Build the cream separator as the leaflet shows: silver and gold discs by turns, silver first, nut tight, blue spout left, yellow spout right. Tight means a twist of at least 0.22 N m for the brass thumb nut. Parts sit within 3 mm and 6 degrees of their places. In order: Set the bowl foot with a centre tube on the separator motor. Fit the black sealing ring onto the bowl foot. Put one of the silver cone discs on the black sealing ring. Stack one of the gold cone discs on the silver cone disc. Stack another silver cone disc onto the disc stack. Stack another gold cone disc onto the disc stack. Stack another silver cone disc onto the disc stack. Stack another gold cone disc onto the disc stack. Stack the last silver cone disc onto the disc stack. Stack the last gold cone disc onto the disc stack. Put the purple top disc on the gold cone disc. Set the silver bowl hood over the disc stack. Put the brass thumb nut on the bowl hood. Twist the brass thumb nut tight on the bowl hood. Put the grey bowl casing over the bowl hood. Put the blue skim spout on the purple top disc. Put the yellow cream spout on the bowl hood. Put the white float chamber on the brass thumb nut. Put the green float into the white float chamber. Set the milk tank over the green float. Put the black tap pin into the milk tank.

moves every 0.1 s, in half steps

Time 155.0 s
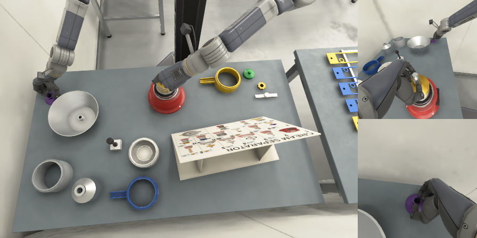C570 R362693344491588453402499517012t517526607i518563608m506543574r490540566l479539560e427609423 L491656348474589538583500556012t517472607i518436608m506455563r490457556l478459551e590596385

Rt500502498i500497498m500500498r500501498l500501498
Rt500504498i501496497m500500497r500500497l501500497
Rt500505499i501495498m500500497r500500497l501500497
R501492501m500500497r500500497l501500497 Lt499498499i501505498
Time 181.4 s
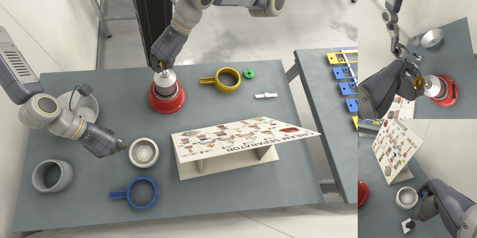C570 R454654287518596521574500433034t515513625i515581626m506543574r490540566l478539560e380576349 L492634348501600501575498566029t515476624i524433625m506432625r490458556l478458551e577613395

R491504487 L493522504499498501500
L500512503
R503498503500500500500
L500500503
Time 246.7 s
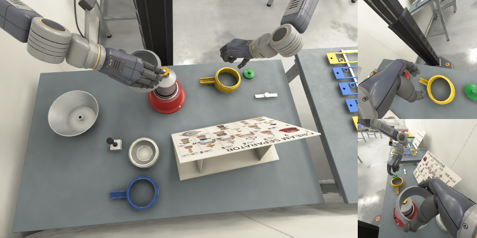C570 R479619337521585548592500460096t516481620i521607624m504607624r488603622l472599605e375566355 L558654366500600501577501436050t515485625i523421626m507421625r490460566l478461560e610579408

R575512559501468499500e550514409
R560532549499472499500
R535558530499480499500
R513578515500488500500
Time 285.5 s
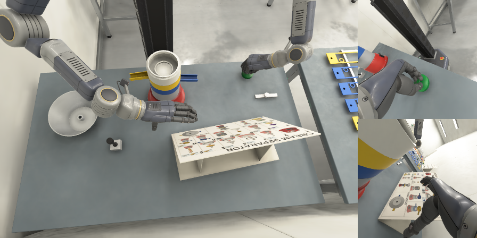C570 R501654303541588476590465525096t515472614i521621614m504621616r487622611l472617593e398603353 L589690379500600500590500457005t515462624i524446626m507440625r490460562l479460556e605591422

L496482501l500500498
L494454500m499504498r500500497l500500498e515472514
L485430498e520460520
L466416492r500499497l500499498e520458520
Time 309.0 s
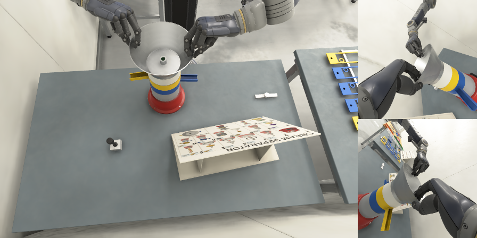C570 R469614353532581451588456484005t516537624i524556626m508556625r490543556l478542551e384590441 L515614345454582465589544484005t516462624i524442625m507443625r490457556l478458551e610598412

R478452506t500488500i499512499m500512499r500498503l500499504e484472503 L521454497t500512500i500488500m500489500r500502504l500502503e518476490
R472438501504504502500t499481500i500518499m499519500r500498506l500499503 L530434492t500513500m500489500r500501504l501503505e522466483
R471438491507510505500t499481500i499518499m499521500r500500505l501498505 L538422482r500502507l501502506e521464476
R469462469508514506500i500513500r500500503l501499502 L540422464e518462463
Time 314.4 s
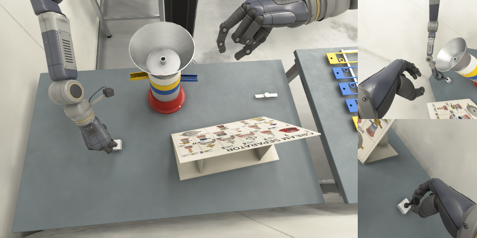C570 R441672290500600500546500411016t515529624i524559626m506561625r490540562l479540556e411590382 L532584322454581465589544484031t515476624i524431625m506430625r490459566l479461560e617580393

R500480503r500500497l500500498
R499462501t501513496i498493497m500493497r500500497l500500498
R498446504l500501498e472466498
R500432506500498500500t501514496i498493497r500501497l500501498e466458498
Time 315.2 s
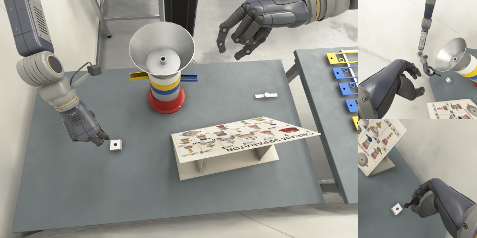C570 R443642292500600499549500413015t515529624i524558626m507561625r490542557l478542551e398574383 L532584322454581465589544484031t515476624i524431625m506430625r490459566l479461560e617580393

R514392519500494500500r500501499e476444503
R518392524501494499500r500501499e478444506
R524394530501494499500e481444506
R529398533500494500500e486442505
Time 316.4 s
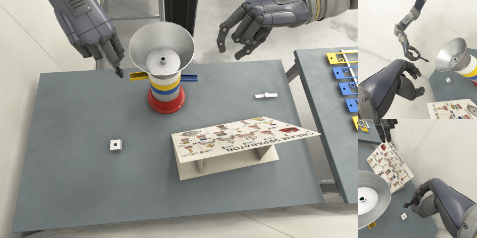C570 R469584321500600500560500420015t515529624i524558626m507561625r490542556l478542551e390538389 L532584322454581465589544484031t515476624i524431625m506430625r490459566l479461560e617580393

R567454575500494500500e510474493
R569462578500492500500e514490485
R571476579501494499500
R569492578501494499500
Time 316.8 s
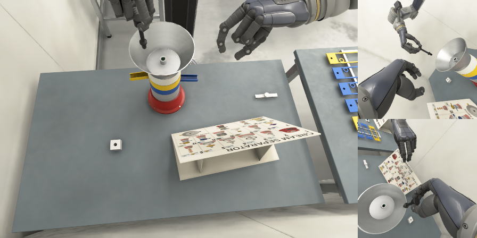C570 R484577338500600499564499423015t515529624i524558626m507561625r490542556l478542551e393533387 L532584322454582465589544484031t515476624i524431625m506430625r490459566l479461560e617580393

R558522568500494500500
R544548552500494500500e521502479
R524572530e511518482
R508584512e505532485
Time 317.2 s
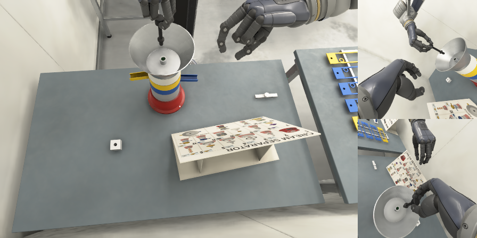C570 R492589347500600500567500425015t515529624i524558626m507561625r490542556l478542551e397533383 L532584322454581465589544484031t515476624i524431625m506430625r490459566l479461560e617580393

R500572506 L497498503
R497550503500498500500
R498528504
R498514504
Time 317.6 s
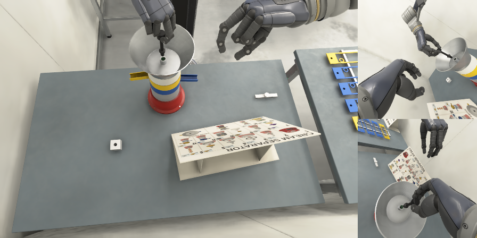C570 R492599347500600500567500426015t515529624i524558626m507561625r490542556l478542551e397539381 L532584322454582465589544484031t515476624i524431625m506430625r490459566l479461560e617580393

R498506504
hold
hold
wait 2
R498500504499500499500
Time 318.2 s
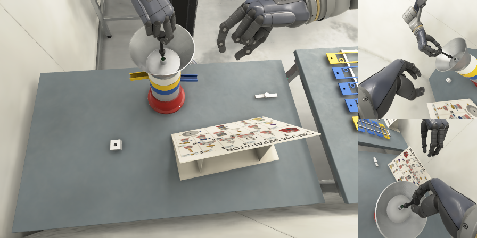C570 R492600347500600500567500426015t515529624i524558626m507561625r490542556l478542551e397540381 L532584322454581465589544484031t515476624i524431625m506430625r490459566l479461560e617580393

R498502507497500497500
R497504508497500497500
R497504505496500498500
R498508504
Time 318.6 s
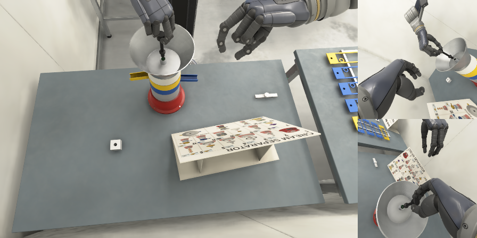C570 R492601348502600497567497426015t515529624i524558626m507561625r490542556l478542551e395541382 L532584322454581465589544484031t515476624i524431625m506430625r490459566l479461560e617580393

R498512504
R500516503
R500522503
R500526503e502512496
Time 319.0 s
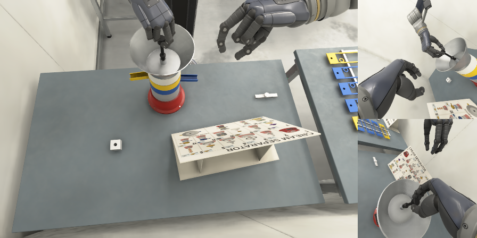C570 R492605348502600497567497426015t515529624i524558626m507561625r490542556l478542551e395544381 L532584322454581465589544484031t515476624i524431625m506430625r490459566l479461560e617580393

R498528504e500512497
R497516503t503517495i499492497m499491496
hold
hold
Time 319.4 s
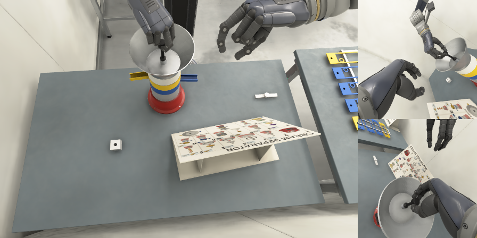C570 R492608348502600497567497426015t515529624i525558625m506561625r490542556l478542551e396546381 L532584322454582465589544484031t515476624i524431625m506430625r490459566l479461560e617579393

R500500503
hold
Rt502513496i498494498m500494497
R499498501t501504499i499498499m500498499
R499496501t500499500i500501500m500501500
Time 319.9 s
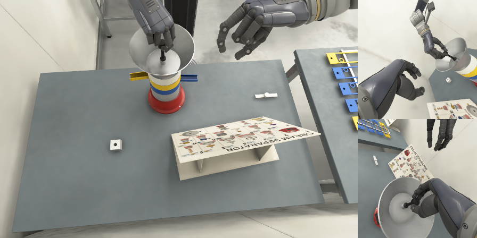C570 R492609348502600498567497426016t516529624i524559626m506561625r490542556l478542551e396546381 L532584322454581465589544484031t515476624i524431625m506430625r490459566l479461560e617579393

Rt500498500i500502500m500502500
R498492504t500497500i500503500m500503500
R498474504t500496500i500504500m500504500
R500452503t500490500i500514500m500512500r500500503l500499501
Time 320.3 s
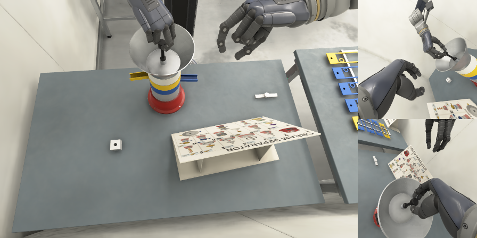C570 R492606348502600497567497426023t516525625i524562626m506564625r490542556l478542551e395544381 L532584322454581465589544484031t515476624i524431625m506430625r490459566l479461560e617579393

R500432503t500483500i500521500m500519500r500499504l501498505
R498416504t500486500i499519500m500517500r500498507l500499504e501450513
R497410503r500500504l500499503e501448516
R500414503m500503500r499500503l500500502e501458513
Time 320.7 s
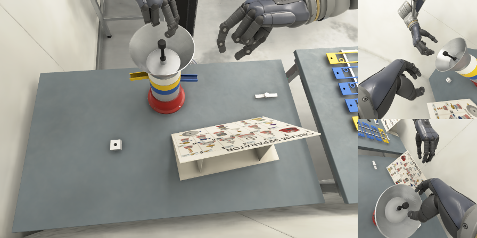C570 R492589348502600497567497426059t515510625i524584626m506584625r490541562l478540556e395534384 L532584322454581465589544484031t515476624i524431625m506430625r490459566l479461560e617580393

R500432503r500500502
R500454503r500500502l501500502e500496500
R499476501r500500502e499510496
Rl500500502
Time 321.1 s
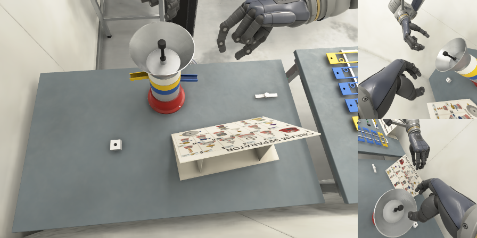C570 R492578348502600497567497426061t515509625i524585626m506584625r490541565l479540558e396531385 L532584322454581465589544484031t515476624i524431625m506430625r490459566l479461560e617580393

Rr500499501
Rr500499501
Rl501499501
hold
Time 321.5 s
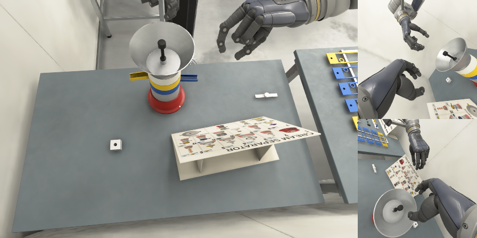C570 R492578348502600497567497426061t515509625i524585626m506584625r490540566l478539559e396532385 L532584322454581465589544484031t515476624i524431625m506430625r490459566l479461560e617580393

hold
hold
hold
hold
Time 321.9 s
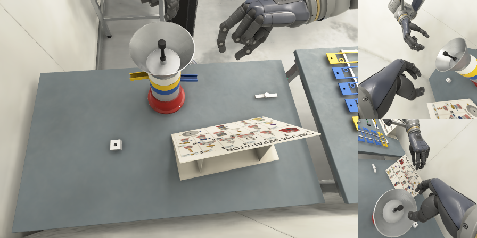C570 R492578348502600497567497426061t515509625i524585626m506584625r490540566l479539560e396532385 L532584322454581465589544484031t515476624i524431625m506430625r490459566l479461560e617580393

done
